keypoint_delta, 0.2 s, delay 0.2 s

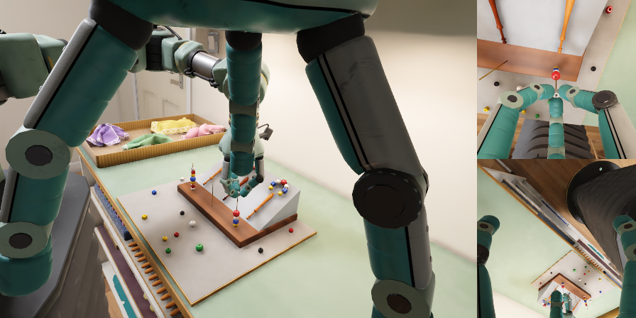R -3 88 115, 0 100 0, -79 0 62, 142, tips 0 -82 147, 71 41 147, -71 41 147. L 21 319 544, 0 100 0, 98 0 -21, 7, tips 0 12 146, 10 -6 146, -9 -6 146. Base. Camera 448, 3 41 91, 100 -7 0

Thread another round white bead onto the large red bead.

R500500500 L499516501494500501508500498t500498500i497502499m503502499 B500500500
